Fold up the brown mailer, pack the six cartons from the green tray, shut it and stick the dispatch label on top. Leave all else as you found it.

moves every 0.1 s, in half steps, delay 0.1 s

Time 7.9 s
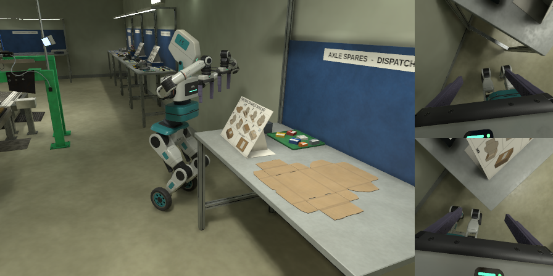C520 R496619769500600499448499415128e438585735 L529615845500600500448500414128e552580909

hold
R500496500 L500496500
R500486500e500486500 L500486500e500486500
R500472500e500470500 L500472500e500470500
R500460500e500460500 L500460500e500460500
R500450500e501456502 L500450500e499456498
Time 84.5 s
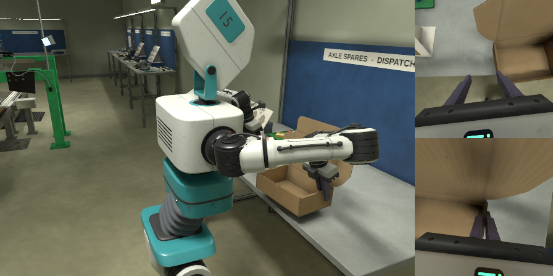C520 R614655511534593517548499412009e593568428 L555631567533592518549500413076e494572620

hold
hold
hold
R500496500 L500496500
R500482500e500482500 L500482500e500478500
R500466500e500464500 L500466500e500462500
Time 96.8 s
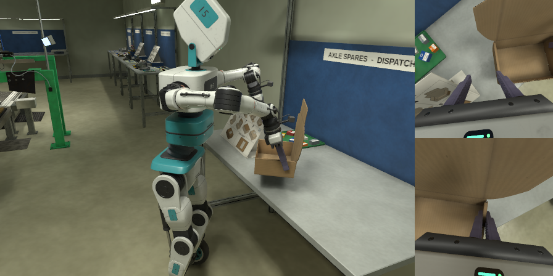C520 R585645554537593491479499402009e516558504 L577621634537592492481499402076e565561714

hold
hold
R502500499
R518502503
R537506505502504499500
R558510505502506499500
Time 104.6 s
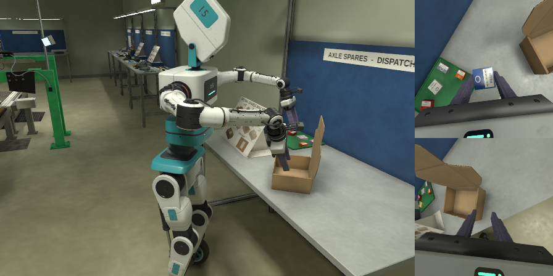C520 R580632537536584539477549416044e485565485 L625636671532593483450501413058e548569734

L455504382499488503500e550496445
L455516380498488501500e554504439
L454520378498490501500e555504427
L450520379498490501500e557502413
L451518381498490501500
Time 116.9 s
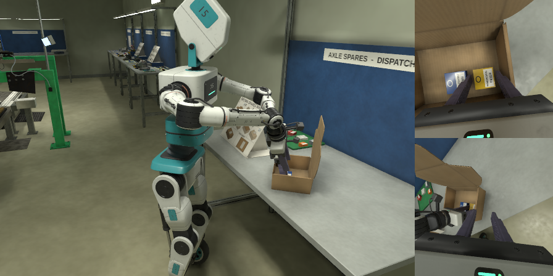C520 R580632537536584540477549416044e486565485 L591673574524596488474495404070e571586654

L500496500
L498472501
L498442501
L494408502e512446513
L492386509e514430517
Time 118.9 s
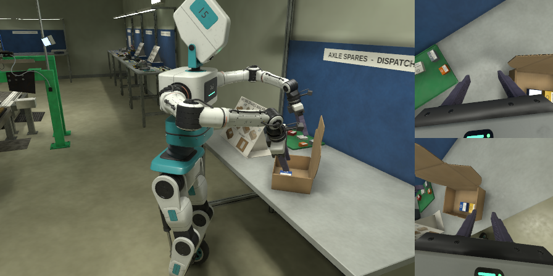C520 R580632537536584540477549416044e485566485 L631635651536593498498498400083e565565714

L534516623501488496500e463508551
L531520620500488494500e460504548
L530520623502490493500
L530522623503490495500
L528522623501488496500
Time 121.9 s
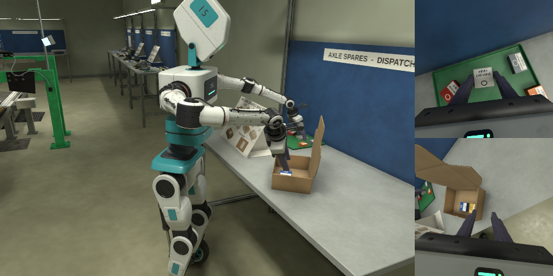C520 R580632537536584540477549416044e486564485 L657672733544589509521500402062e558584721

hold
L500498500500500500496
hold
L500500500502500499496
hold
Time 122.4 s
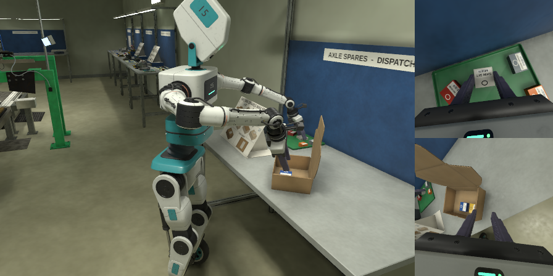C520 R580632537536584540477549416044e486564485 L657672733544589509521500402056e558584722

L500500500499500498496
hold
hold
L500476500
L499448498
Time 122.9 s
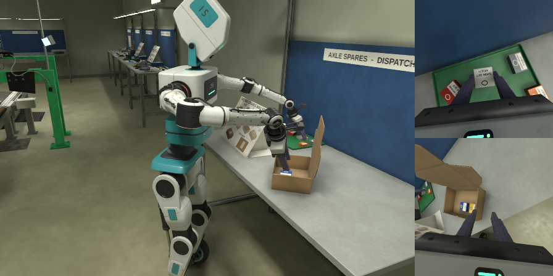C520 R580632537536584540477549416044e486564485 L657672733545589509521500402055e557584722

L497420497e488456529
L495408485501500502505e483448526
L485420452499504503500
L478438415498508501500
L473456391498510501500
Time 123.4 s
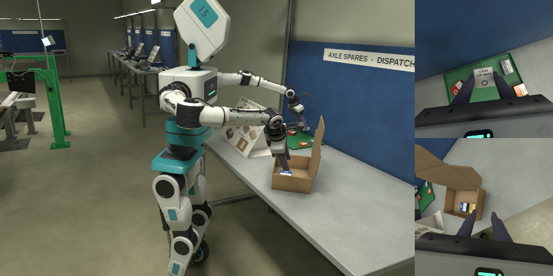C520 R580631537536584540477549416044e486565485 L655652728545589509520500402055e553573729

L469466380498510501500
L467472378498510501500
L468472378498510501500e508488493
L468472376498512501500e518486484
L468472376498512501500e523484474
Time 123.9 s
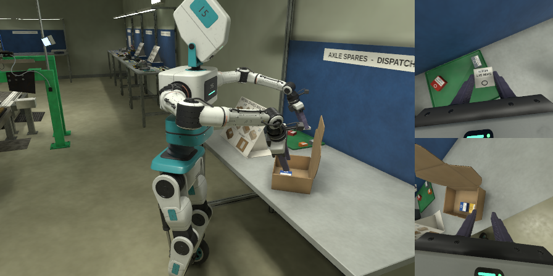C520 R580632537536584540477549416044e486565485 L647642696546589504511499401055e552569731

L468474376498510501500
L466476377499510503500
L464476377498512501500
L462482378498512501500
L460492378498510501500e536492447
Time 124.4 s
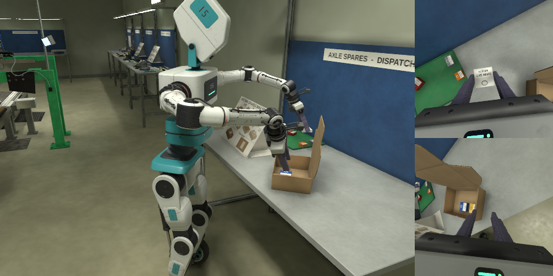C520 R580632537536584539477549416044e486565485 L638635662546589499501498400055e560566722

L459504381498510501500e536490441
L457512381498512501500
L457514381498512501500
L457516381498510501500
L458516379498510501500e529506411
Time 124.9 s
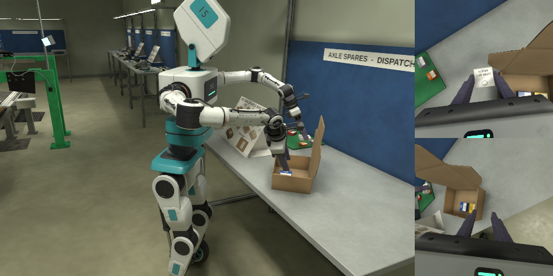C520 R580632537536584539477549416044e486565485 L627636632545589493492497400055e570566704

L456516379498510501500e524506409
L455514382497510499500e516510411
L455514382497512499500e511510407
L456516379498512501500e503512403
L458518377498512501500e496518399
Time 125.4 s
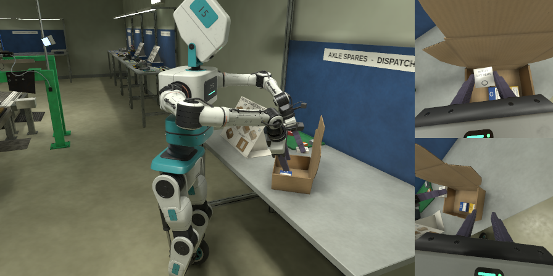C520 R580632537536584539477549416044e486565485 L614641596544589488481496402055e576568678

L464526383497510499500e488524401
L481550418497506499500e486532427
L497576457e487542458
L507584483e490546480
L509582495e490544488
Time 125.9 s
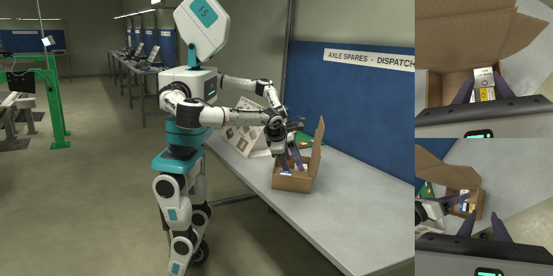C520 R580632537536584539477549416044e486565485 L606650571543589484475495403055e573576655

L508572498e489540493
L506560500e491532490
L503542501
L500524500500502500514
L499510503500500500507
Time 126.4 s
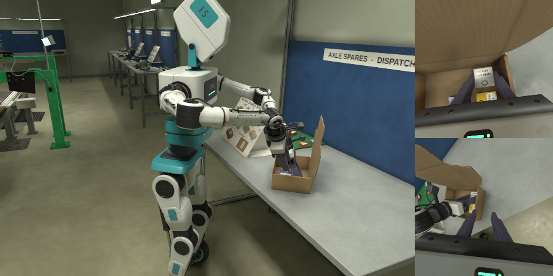C520 R580632537536584539477549416044e485565485 L608670569543589484474495403055e570586651

hold
hold
hold
L502500499
L500496500
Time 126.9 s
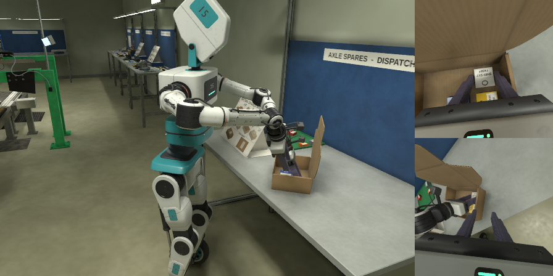C520 R580632537536584540477549416044e485565485 L608672570543589484474495403062e570587651

L498472501
L499440503
L495410504
L490392509e515438522
L495408537500494500500e516440539
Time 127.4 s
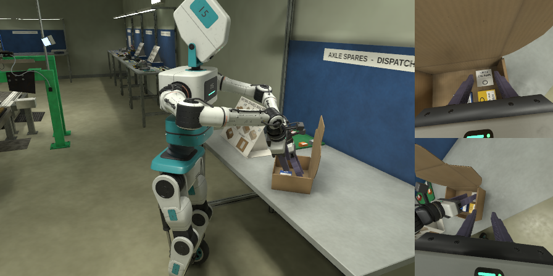C520 R580632537536584540477549416044e485565485 L607660570543589483474494404062e572581654

L503436572500488500500
L512468601501484502500
L518492618503480501500
L522504625503478501500e501494592
L523506627503478501516e495488598
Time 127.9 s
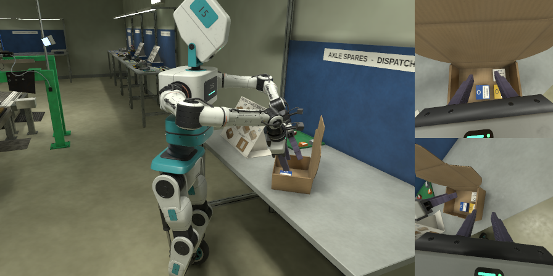C520 R580632537536584540477549416044e485565485 L609644591545589488485494401062e576571673

L523502627503480501500e488492596
L523498627503478501500e482492591
L522496625503478501500
L523500621503478501500
L541490613503476501500
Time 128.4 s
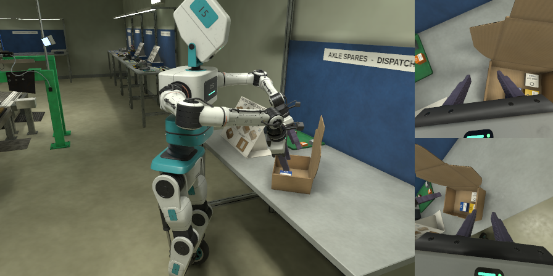C520 R580632537536584540477549416044e485565485 L615644626546589498506495400078e572569700

L563474602503476501500e477486547
L579458585503478501500e487476525
L582452575503480501500e495480510
L565464589502478499500e488486521
L540486609502474499500
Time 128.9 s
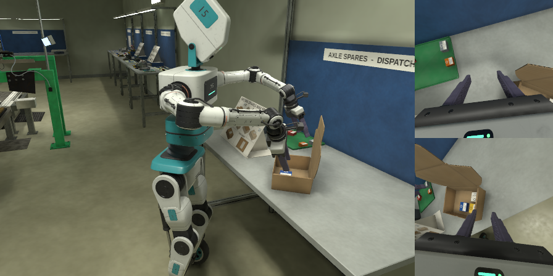C520 R580632537536584540477549416044e486564485 L633636652544589509526497404078e566565711

L521502621502476499500
L509512623502478499500
L503522625502478499500
L507520624502480499500e465504542
L505518624502480499500e468502537
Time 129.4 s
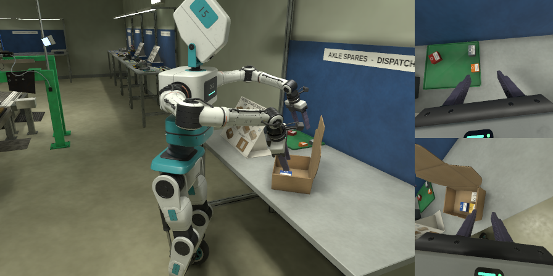C520 R580632537536584540477549416044e485565485 L639637684540589519547498412078e558567724

L502516623502478499500e465506536
L502518627500478500500e470508530
L504516629501480502500e474506523
L505516624503480501500e480504517
L502518621502478499500
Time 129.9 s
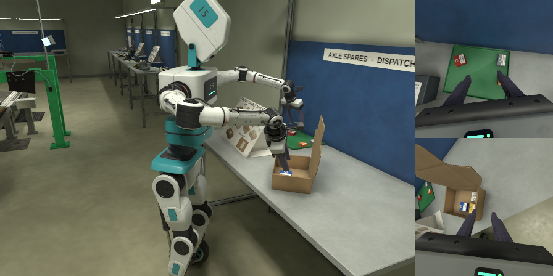C520 R580632537536584540477549416044e485565485 L640641716536589527562498422078e549568733

L501522619502478499500
L500530609502480499500
L501544571502488499500
L501552531
L502536508
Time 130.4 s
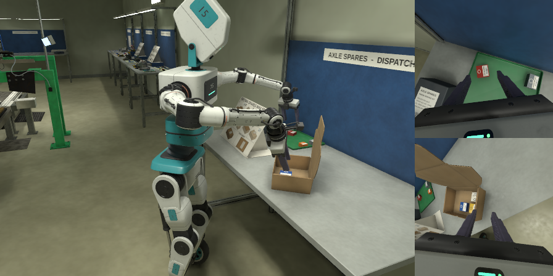C520 R580632537536584539477549416044e485565485 L640650749529589534576500435078e548571734

hold
hold
hold
hold
L504514507500498500496
